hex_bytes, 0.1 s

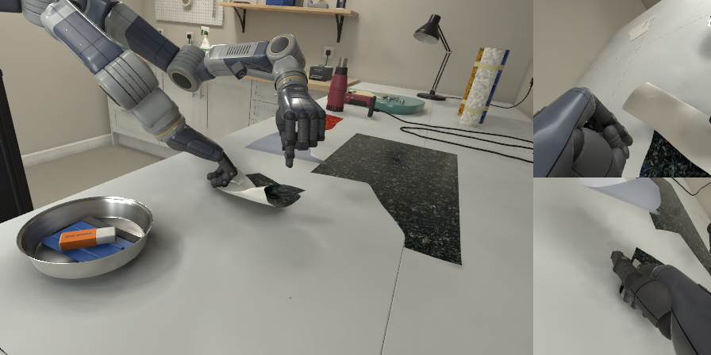R -104 289 564, 2 100 0, 88 -2 48, 0, tips 65 95 80, 22 69 100, 5 71 105, -13 67 100, -30 60 86. L 62 206 539, 6 95 -29, -17 30 94, 0, tips 21 -44 80, 17 -48 124, 6 -43 75, -10 -40 66, -22 -39 60. Camera 282, 4 41 91, 100 -9 0

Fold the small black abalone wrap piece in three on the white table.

843802800800800800FFF80080080080B80C7FE800800800800800800800800800800800800800800800FFF800800800800800800800800800800800800800800800
